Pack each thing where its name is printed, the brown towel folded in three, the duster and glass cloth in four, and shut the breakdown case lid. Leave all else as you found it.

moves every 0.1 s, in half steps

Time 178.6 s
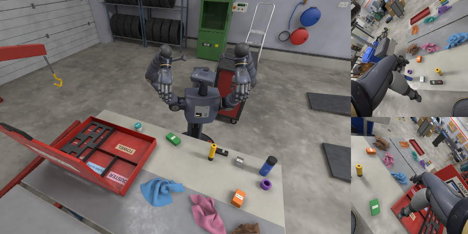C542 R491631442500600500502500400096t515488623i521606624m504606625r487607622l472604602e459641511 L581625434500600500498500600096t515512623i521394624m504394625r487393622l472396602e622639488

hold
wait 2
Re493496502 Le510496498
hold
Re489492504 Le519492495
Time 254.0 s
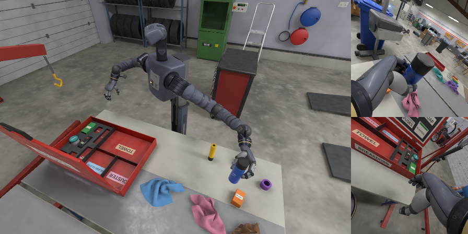C542 R373700534500600500446500416080t515499624i521594626m504594625r487595622l473593608e404669630 L571678346429540442437499577041t515482624i522427625m503425625r487428622l472428609e573684468

B500500425
B500500429
B500500435
L502498501 B500500443
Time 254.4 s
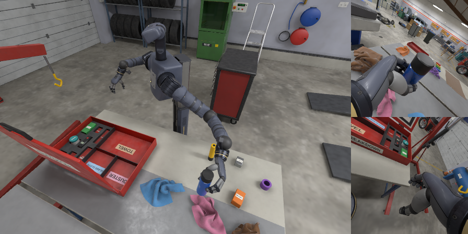C542 R377700558500600500429500430080t515499624i521594626m504594625r487595622l473593608e429669646 L530678333418540459455499589041t515482624i522427625m503425625r487428622l472428609e558684451

B500500453
B500500464
L504498501i498514496m501510497r501505499 B500500476
R500500500 B500500488
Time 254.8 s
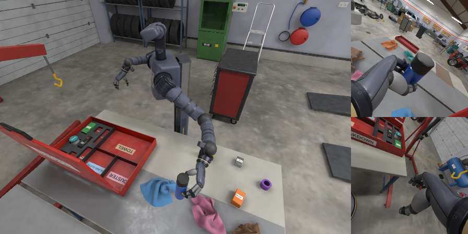C542 R381700571500600500421500438080t515499624i521594626m504594625r487595622l473593608e443669652 L507678329414540469465499594041t515482624i521427625m503425625r487428622l472428609e549684443

R498500499 L504498501500498500500
R498500499
Lt502471492i500513497
hold
hold
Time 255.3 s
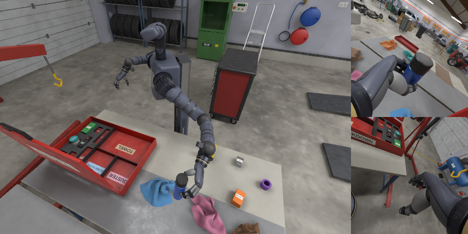C542 R381700571500600500421500439080t515499624i521594626m504594625r487595622l473593608e443668652 L507678329414540468465499594040t515482624i520427625m504425625r487429621l472428609e548684443

L495500506498502499500
L488500511495506496500
L478502521491512492500
L467504528489516488500
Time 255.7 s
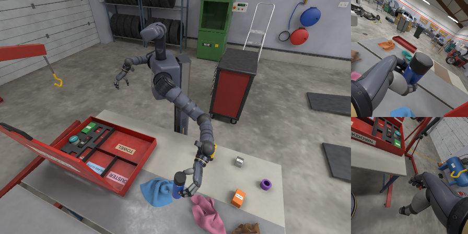C542 R381700571500600500421500439080t515499624i521594626m504594625r487595622l473593608e443668652 L504678331414542471470504595040t515482624i520427625m504425625r488429621l472428609e548685445

L458506536486520486500
L453508542483524483500
L452510544483526483500
L450508542483526483500
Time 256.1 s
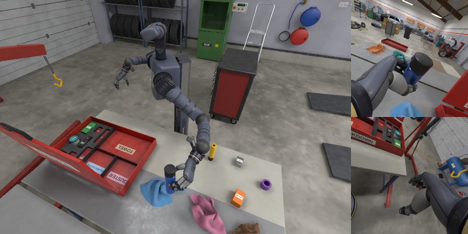C542 R381700571500600500421500439080t515499624i521594626m504594625r487595622l473593608e443668652 L495681340415549480487518598040t515482624i520427625m504425625r488429621l472428609e546689448

L452508544483526483500
L451508545483526483500
L449508544483524483500
L450506542483524483500
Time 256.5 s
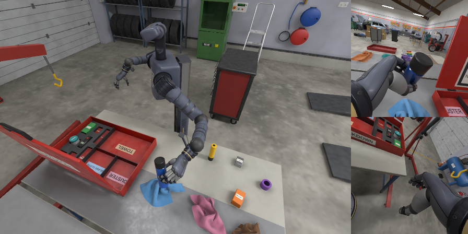C542 R381700571500600500421500439080t515499624i521594626m504594625r487595622l473593608e443668652 L485683349418556488506530595040t515482624i520427625m504425625r488429621l472428609e545691451

L450508542483526483500
L449508544483526483500
L449508544483526483500
L452508544483524483500
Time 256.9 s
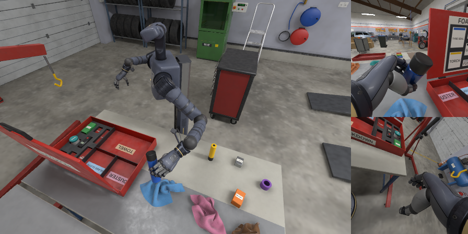C542 R381700571500600500421500439080t515499624i521594626m504594625r487595622l473593608e443668652 L473686360426567495531541586040t515482624i520427625m504425625r488429621l472428609e544693451

L451508545483524483500
L449508544483526483500
L449508544483526483500
L448508543483524483500
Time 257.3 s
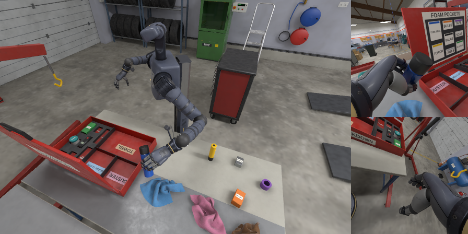C542 R381700571500600500421500439080t515499624i521594626m504594625r487595622l473593608e443668652 L462688369434575499552546572040t515482624i520427625m504425625r488429621l472428609e544693451

L440508542483524483500e504490480
L432508540483526483500
L423510538483526483500
L416510535484524485500
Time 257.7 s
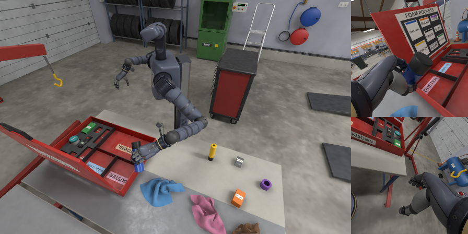C542 R381700571500600500421500439080t515499624i521594626m504594625r487595622l473593608e443668652 L450691377443582499568547556040t516482624i520427625m504425625r488429621l472428609e543691444

L410510532484524485500
L407510533483524483500t500472492
L408512534483524483500
L408512534483524483500
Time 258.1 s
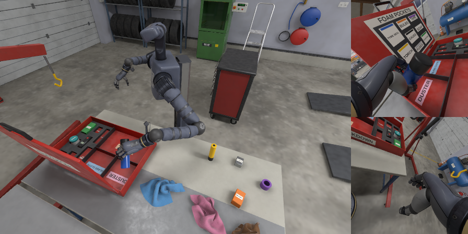C542 R381700571500600500421500439080t515499624i521594626m504594625r487595622l473593608e443668652 L428695385455589498584543534040t516482624i520427625m504425625r488429621l472428609e536688429

L407510533483524483500
L407510533483524483500
L406510534483524486500
L407510535483524486500
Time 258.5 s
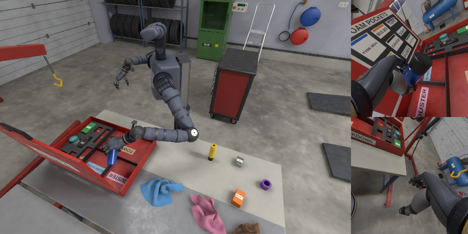C542 R381700571500600500421500439080t515499624i521594626m504594625r487595622l473593608e443668652 L408698393466594493593535512040t516482624i520427625m504425625r488429621l472428609e522683410

L407510535484524485500
L408510534484524485500e402450431
L415510529483522486500e402468452
L423510525484518487500e402512485
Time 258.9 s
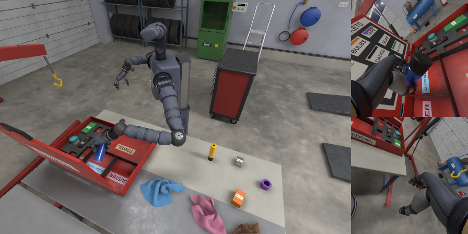C542 R381700571500600500421500439080t515499624i521594626m504594625r487595622l473593608e443668652 L389701400476596486597523491040t516482624i520427625m504425625r488429621l472428609e502673396

L422508527486520489500e393544509
L413510535486524486500e381544517
L407510535484524485500
L406512537484522487500
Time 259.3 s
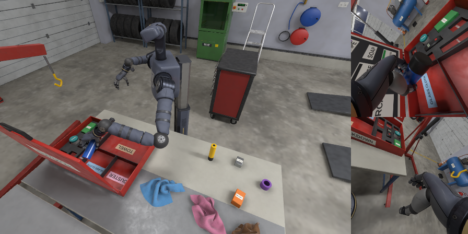C542 R381700571500600500421500439080t515499624i521594626m504594625r487595622l473593608e443668652 L371704405484596478596510474040t516482624i520427625m504425625r488429621l472428609e477681399

L411514534486520489500
L422518527489516491500t499472492m501510497
L431522516494510495500
L440530508
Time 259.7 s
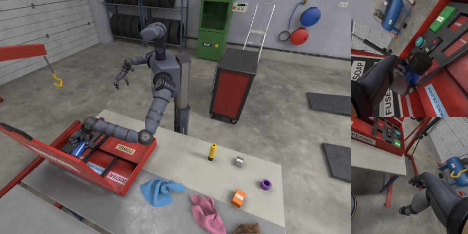C542 R381700571500600500421500439080t515499624i521594626m504594625r487595622l473593608e443668652 L353709411489595472592500462040t515482624i520427625m504425625r488429621l472428609e456682405

L446530503
L455528502499500502500
L466520501
L479512501
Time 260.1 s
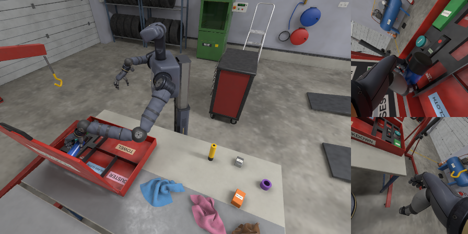C542 R381700571500600500421500439080t515499624i521594626m504594625r487595622l473593608e443668652 L343715411489595471592499462040t515482624i520427625m504425625r488429621l472428609e447683411

L489504501
hold
hold
hold
hold
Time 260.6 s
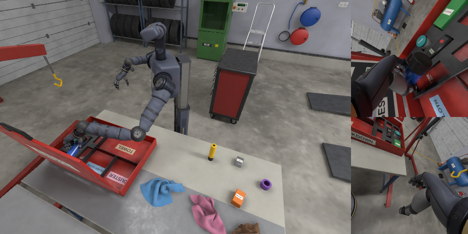C542 R381700571500600500421500439080t515499624i521594626m504594625r487595622l473593608e443668652 L341716411488595471592500462040t515482624i520427625m504425625r488429621l472428609e446683412

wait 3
L500500503499500502500
L499504502496502502500
L499512502489502504500
L499520502485504506500
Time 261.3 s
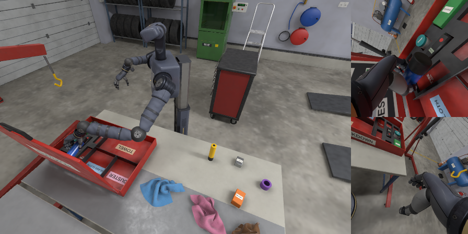C542 R381700571500600500421500439080t515499624i521594626m504594625r487595622l473593608e443668652 L341718411486594467592500461040t515482624i520427625m504425625r488429621l472428609e447684412

L499526502481504508500
L499528502480504509500
L499528502484504507500
L499528502489502504500
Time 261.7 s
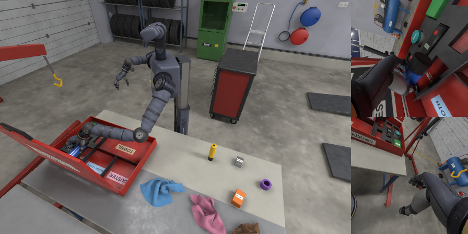C542 R381700571500600500421500439080t515499624i521594626m504594625r487595622l473593608e443668652 L340724411480587456591500458040t515482624i520427625m504425625r488429621l472428609e449687413

L500526500493502502500
L502524501
L503520500
L502518501
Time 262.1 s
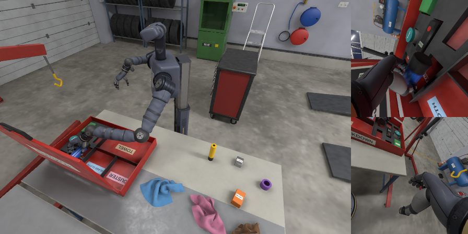C542 R381700571500600500421500439080t515499624i521594626m504594625r487595622l473593608e443668652 L340730411479586453590499457040t515482624i520427625m504425625r488429621l472428609e450689415

L500510500
L500504500
L500500500
hold
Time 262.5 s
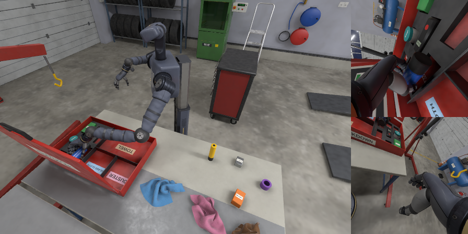C542 R381700571500600500421500439080t515499624i521594626m504594625r487595622l473593608e443668652 L340732411479586453590499457040t515482624i520427625m504425625r488429621l472428609e450690415

hold
L502498501
L502500501
L500502500
L500504500
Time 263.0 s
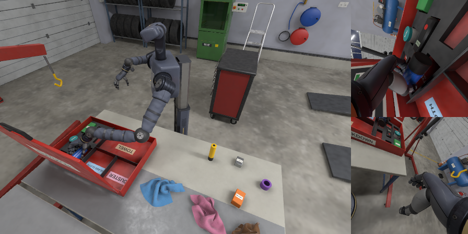C542 R381700571500600500421500439080t515499624i521594626m504594625r487595622l473593608e443668652 L340732411479586453590499457040t515482624i520427625m504425625r488429621l472428609e450690415

L502504501
L502504501t498472493i500513498r500505499
L502504501
L500506500
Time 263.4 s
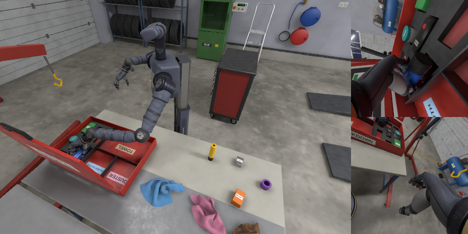C542 R381700571500600500421500439080t515499624i521594626m504594625r487595622l473593608e443668652 L340734411479586453590499457040t515482624i521427625m504425625r487429622l472428609e450690416

L500506500
L502504501
L502502501
hold
